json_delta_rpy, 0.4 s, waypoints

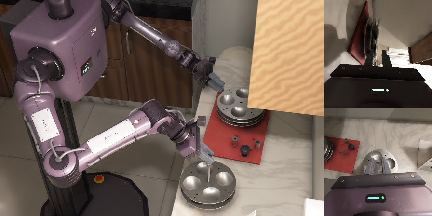R 590 -90 182, 60 24 -77, 37 -93 0, 19. L 470 363 69, 89 -46 -5, 4 -2 100, 23. Base. Camera 931 -1078 1387, -33 65 -69, 91 41 -4

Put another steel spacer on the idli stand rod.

{"right": {"position": {"x": 0.3, "y": -0.2, "z": -11.1}, "rotation": {"roll": -0.1, "pitch": 0.6, "yaw": 0.0}, "grip": 0.09}, "left": {"position": {"x": -0.5, "y": 0.2, "z": 0.3}}, "base": {"forward": 0.0, "left": 0.1, "turn_left": 0.0}}
